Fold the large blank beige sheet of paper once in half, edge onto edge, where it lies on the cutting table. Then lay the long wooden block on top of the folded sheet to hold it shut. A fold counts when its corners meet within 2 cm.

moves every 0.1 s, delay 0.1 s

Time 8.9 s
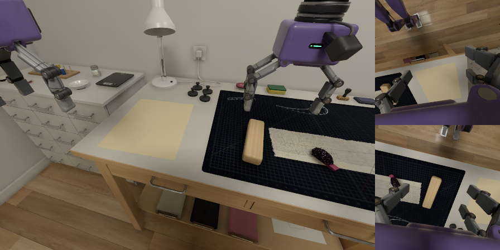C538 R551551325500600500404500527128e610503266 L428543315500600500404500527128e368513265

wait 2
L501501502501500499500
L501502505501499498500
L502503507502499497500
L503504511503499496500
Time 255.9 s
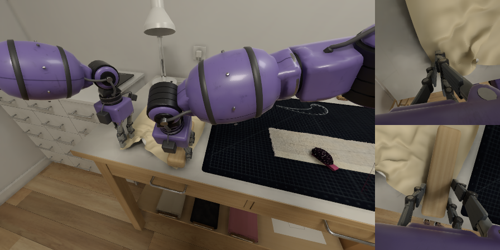C538 R492602341507592538598500481060e567520301 L439607358500600500594500466004e384521298

L491505499
L489505499
L489505498
L489505498
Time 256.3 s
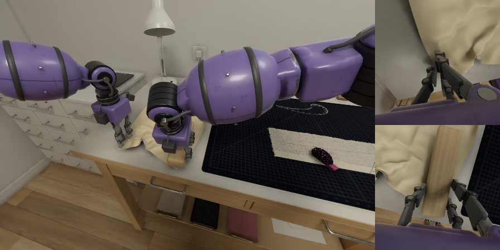C538 R492602341507592537598500481060e567520301 L436607358500600500594500466004e383521297

L489505499
L489505499
L489505499
L492505499
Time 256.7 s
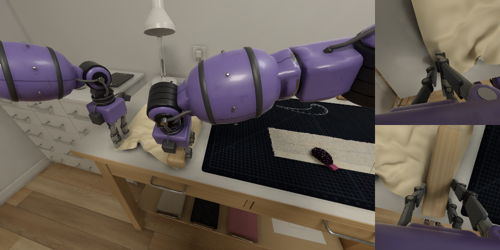C538 R492602341507592537598500481060e566520301 L433607358501600500594499466004e381521295

hold
hold
hold
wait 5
R499493501500499500500
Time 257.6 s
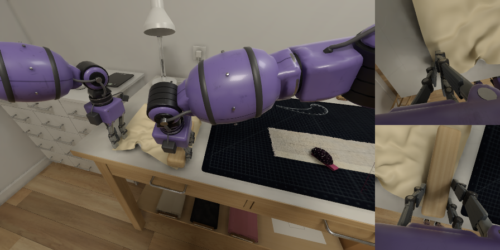C538 R492602341507592537598500481060e566520301 L432607358501600500594499466004e381521294

R498482502500497500500
R497475505500493500500
R497476507500490500500
R497482512501483500500
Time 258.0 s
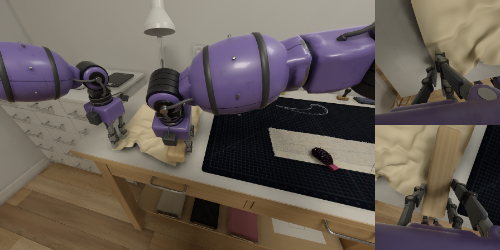C538 R491593342503593537600500491060e569516300 L432607358500600500594500466004e381521294

R496488516501475500500
R496493520501468500500
R496496522501464500500e514508497
R496498523501463500500e512511498 L498505500500500501500
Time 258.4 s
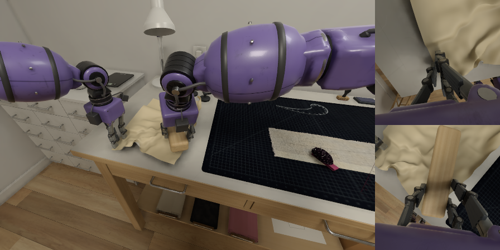C538 R490590350486593534593501536060e575518298 L432606357500600500594500466004e381521294

R496497523502463500500e508514500
R496498522502463500500e504518502
R496500521502464500500e496517505
R496505519501470499500e491518506
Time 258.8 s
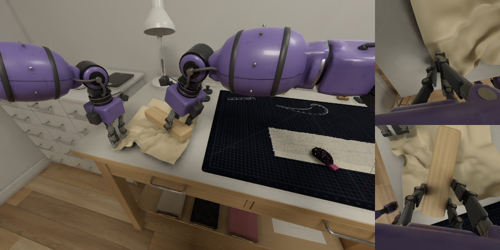C538 R488589360470593521559501581060e576525299 L432606358500600500594500466004e381521294

R495508516501477499500e487517507
R495515511501484499500e488516506
R495517509501490499500e490513504
R497518506500494499500e492512503
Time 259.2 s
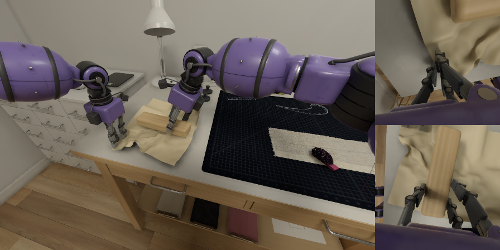C538 R486595365467593513536500593060e570533302 L432606358500600500594500467004e381521294

R498515504e495509502
R499513502501499500500e499508501
R499512499e501506500
R499509493e500502501
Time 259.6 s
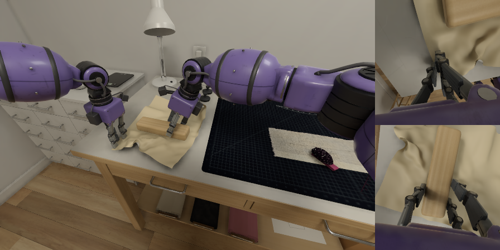C538 R486600366465593513533499594060e570536302 L431606358500600500594500467004e381521294

R497506488e501499500
R495505484e499497501
R495505483e500496500
R496505483e500496500
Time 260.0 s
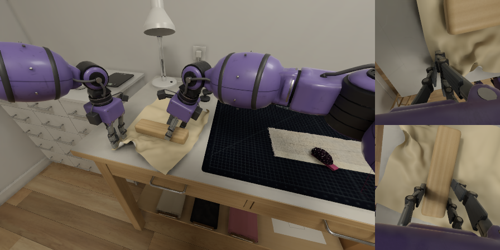C538 R484601361465593515535498594060e572535302 L431607358500600500594500466004e381521294

R495505483
R495505483
R495504483
R495504482
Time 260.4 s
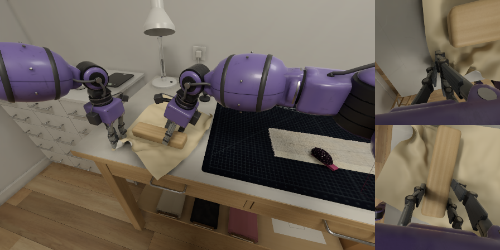C538 R483601355465592515535498593060e574534301 L431607358500600500594500466004e381521294

R495504483
R494505482
R494504481
R495504483
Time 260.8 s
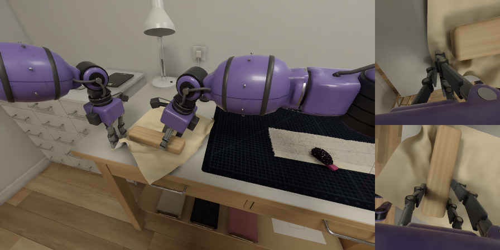C538 R481601349466593516537498593060e576533300 L431607357500600500594500466004e381521294

R494504482
R493504481
R493504481
R494504485
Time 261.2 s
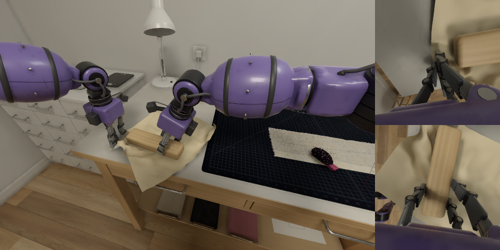C538 R480601344466593517539497592060e577531300 L431607357500600500594500466002e381521294

hold
hold
hold
hold
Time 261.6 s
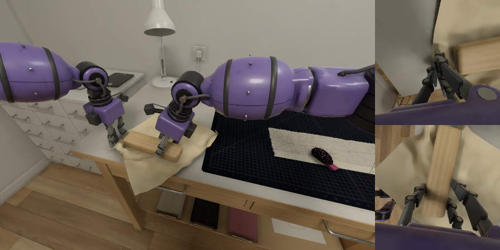C538 R479601342466593515536498593060e577532300 L431607357500600500594500466002e381521294

hold
R499503497498497498500
hold
hold
hold
